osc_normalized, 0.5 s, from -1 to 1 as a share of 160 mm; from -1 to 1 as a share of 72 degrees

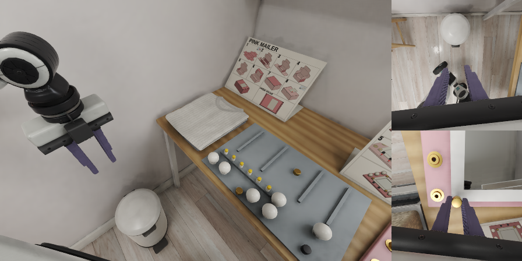R 252 -733 70, 0 1 -100, 81 58 0, 22. L 319 303 224, 0 0 -100, 86 -51 0, 36. Base. Camera 148 19 586, 67 16 -73, 23 -97 0

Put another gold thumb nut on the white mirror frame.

[0.008, -0.003, -0.109, -0.003, 0.000, 0.046, 0.74, 0.000, 0.000, 0.000, 0.000, 0.000, 0.000, 0.44, 0.000, 0.000, 0.000]
